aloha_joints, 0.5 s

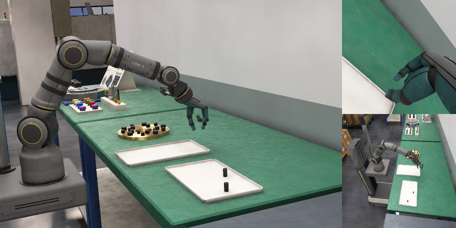R joints 28 22 23 94 -9 29 -1, 582 -55 83, 0 0 -100, 100 -3 0, 11, tips 13 22 105, 13 56 106, 5 36 62. Torso joints 476. Base. Camera -62 -1412 441, 37 91 -20, 92 -38 -5
[0.482, 0.385, 0.400, 1.640, -0.149, 0.501, -0.019, 0.14, 0.013, 0.022, 0.105, 0.013, 0.056, 0.106, 0.005, 0.036, 0.062, 0.476, 0.000, 0.000, 0.000]

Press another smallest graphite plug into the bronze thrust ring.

[0.738, 0.462, 0.405, 1.538, -0.042, 0.543, -0.234, 0.15, 0.013, 0.023, 0.105, 0.013, 0.056, 0.105, 0.005, 0.036, 0.062, 0.476, 0.000, 0.000, 0.000]
